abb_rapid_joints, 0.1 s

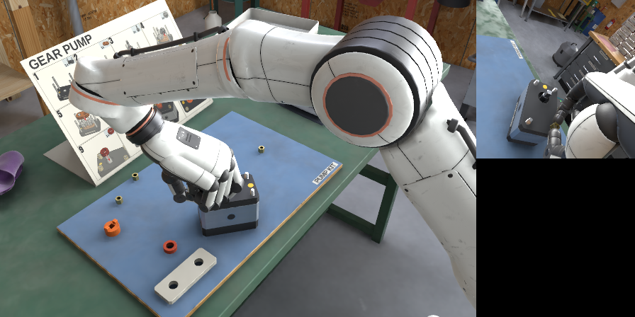R joints -3 38 76 -60 125 111, 592 -55 98, -2 0 -100, -87 -50 2, 0, tips 24 51 154, 26 81 157, 9 64 89, -14 61 79, -31 59 72. Torso joints 505. Base. Camera 199 396 708, 44 -62 -64, -82 -58 0
MoveAbsJ [-2.8,38.4,75.6,-60.5,125.3,110.6], vmax, fine, tool0;
g_MoveTo 0.3;
Set_thumb [24.2,50.8,154.3];
Set_index [25.8,80.9,156.5];
Set_middle [9.4,64.0,88.6];
Set_ring [-14.2,61.2,79.3];
Set_little [-31.1,59.2,72.0];
Set_torso [505.0];
Set_base [0.0,0.0,0.0];

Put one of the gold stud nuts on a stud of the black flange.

MoveAbsJ [-2.8,38.4,75.4,-60.6,125.4,110.4], vmax, fine, tool0;
g_MoveTo 3.6;
Set_thumb [24.0,48.2,154.3];
Set_index [25.6,83.6,156.7];
Set_middle [9.4,64.0,88.5];
Set_ring [-14.4,61.7,79.0];
Set_little [-30.5,59.2,72.0];
Set_base [0.1,0.0,0.0];
